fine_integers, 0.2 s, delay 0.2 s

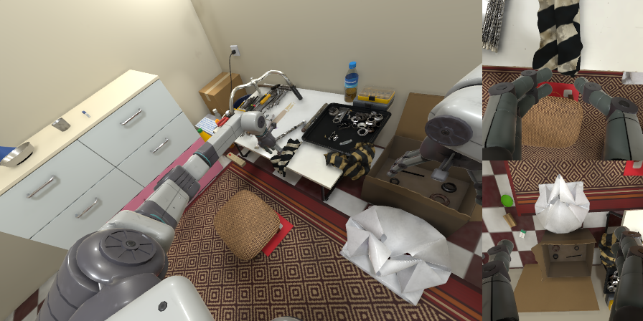R 676 44 658, 0 0 -100, 0 100 0, 126, tips 0 -75 146, 12 74 147, -12 74 147. L 695 572 463, 20 -1 -98, 0 -100 1, 28, tips 0 24 146, 12 -21 147, -12 -21 147. Camera 313 70 1135, 27 65 -71, 67 -66 -35
67603,4411,65824,3,-31402,46,12610,0,-7487,14559,1151,7362,14675,-1152,7362,14675,69502,57156,46264,31168,-35,3210,2814,0,2385,14566,1152,-2139,14680,-1152,-2139,14680

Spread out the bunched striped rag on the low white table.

67612,4435,65833,8,-31409,25,12610,0,-7487,14560,1152,7360,14675,-1151,7360,14675,74076,58416,43117,31187,-68,3844,2817,0,2352,14570,1152,-2169,14695,-1152,-2169,14695
